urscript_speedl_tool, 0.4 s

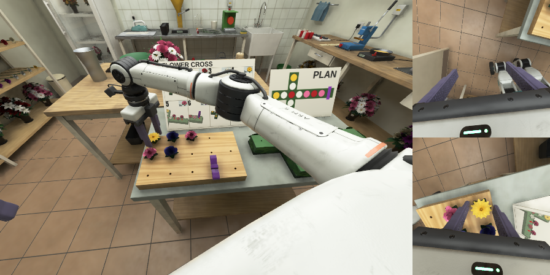R -213 405 384, 0 100 0, 30 0 95, 62. L -401 254 39, 0 100 0, 90 0 44, 128. Base. Head -26 46. Camera 429, 0 73 69, 100 0 0

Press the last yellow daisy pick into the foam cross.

speedl(in_tool([0.000, 0.000, 0.000, 0.00, 0.00, 0.00]), a=5) # right
rq_move(178) # right
speedl(in_tool([0.000, 0.000, 0.000, 0.00, 0.00, 0.00]), a=5) # left
rq_move(0) # left
set_base([0.000, 0.000, 0.000])
set_head([0.00, 0.00])
